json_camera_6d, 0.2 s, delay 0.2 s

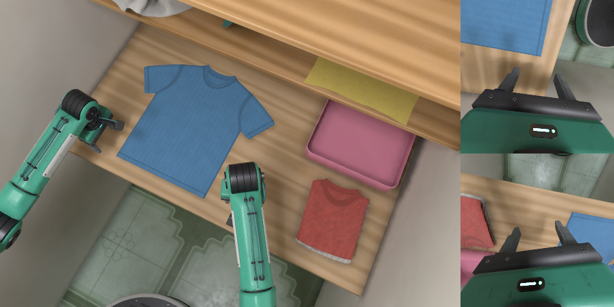R 35 132 1143, 3 36 93, -99 -9 6, 75. L -388 -47 1262, 2 37 93, -45 83 -32, 75. Base. Camera 1265, -2 -36 -93
{"right": {"position": [0.035, 0.132, 1.143], "rotation": [-0.110, 0.928, -0.356, -0.994, -0.093, 0.064], "gripper": 0.075}, "left": {"position": [-0.388, -0.047, 1.262], "rotation": [0.894, 0.408, -0.185, -0.447, 0.834, -0.322], "gripper": 0.075}, "base": [0.000, 0.000, 0.000]}

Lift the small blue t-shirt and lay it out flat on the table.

{"right": {"position": [-0.011, 0.113, 1.173], "rotation": [0.174, 0.918, -0.356, -0.984, 0.173, -0.036], "gripper": 0.062}, "left": {"position": [-0.377, -0.041, 1.274], "rotation": [0.894, 0.408, -0.185, -0.447, 0.837, -0.316], "gripper": 0.062}, "base": [0.000, 0.000, 0.000]}
